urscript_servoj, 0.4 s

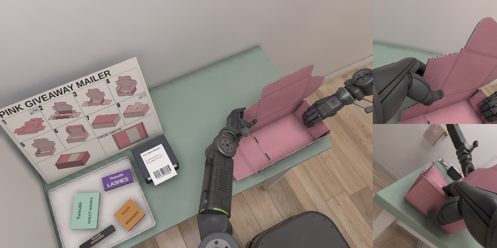R joints 87 35 -134 80 2 36 62, 489 -102 808, -1 27 -96, -2 96 27, 22, tips 14 35 102, 18 69 105, 3 71 105, -10 70 102, -23 74 92. L joints 53 50 -76 84 132 -21 7, 572 123 890, -11 -89 -45, -99 7 11, 12, tips 13 -26 103, 18 -51 105, 4 -50 104, -10 -50 101, -23 -49 92. Torso joints 731. Base. Camera 296 489 1738, 38 -17 -91, -43 -90 0
servoj([1.5182, 0.6035, -2.3347, 1.4037, 0.0376, 0.6226, 1.0849]) # right
rq_move(184) # right
set_thumb([0.014, 0.035, 0.102]) # right
set_index([0.018, 0.069, 0.105]) # right
set_middle([0.003, 0.071, 0.105]) # right
set_ring([-0.010, 0.070, 0.102]) # right
set_little([-0.023, 0.074, 0.092]) # right
servoj([0.9326, 0.8698, -1.3322, 1.4694, 2.3036, -0.3712, 0.1137]) # left
rq_move(217) # left
set_thumb([0.013, -0.026, 0.103]) # left
set_index([0.018, -0.051, 0.105]) # left
set_middle([0.004, -0.050, 0.104]) # left
set_ring([-0.010, -0.050, 0.101]) # left
set_little([-0.023, -0.049, 0.092]) # left
set_torso([0.731])
set_base([0.000, 0.000, 0.0000])

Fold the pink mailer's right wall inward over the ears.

servoj([1.5164, 0.6054, -2.3326, 1.4036, 0.0388, 0.6236, 1.0829]) # right
rq_move(232) # right
set_thumb([0.013, 0.048, 0.098]) # right
set_index([0.018, 0.058, 0.104]) # right
set_middle([0.003, 0.068, 0.105]) # right
set_ring([-0.010, 0.066, 0.101]) # right
servoj([0.9333, 0.8700, -1.3326, 1.4691, 2.3034, -0.3709, 0.1148]) # left
rq_move(113) # left
set_thumb([0.013, -0.010, 0.104]) # left
set_index([0.018, -0.068, 0.106]) # left
set_middle([0.003, -0.069, 0.105]) # left
set_ring([-0.010, -0.069, 0.102]) # left
set_little([-0.023, -0.069, 0.092]) # left
